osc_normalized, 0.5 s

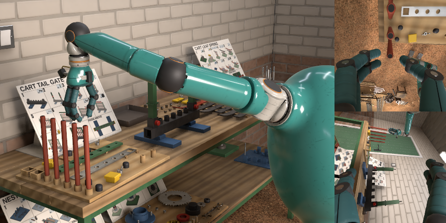R 287 -174 962, 23 95 21, -24 -15 96, 126, tips 0 -75 146, 12 74 147, -12 74 147. L 388 660 1120, 0 -1 -100, 25 -97 1, 34, tips 0 26 146, 12 -25 146, -12 -25 147. Base. Camera -831 1351 1523, 74 -62 -28, -64 -77 -1

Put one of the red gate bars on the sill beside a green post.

[0.000, 0.000, 0.000, 0.000, 0.000, 0.000, -1.00, 0.000, 0.000, 0.000, 0.000, 0.000, 0.000, 0.000, 0.000, 0.000, -0.004, 0.000, -0.051, 0.000, 0.000, 0.000, 0.46, 0.000, 0.000, 0.000, 0.000, 0.000, 0.000, 0.000, 0.000, 0.000, 0.000, 0.000, 0.000]
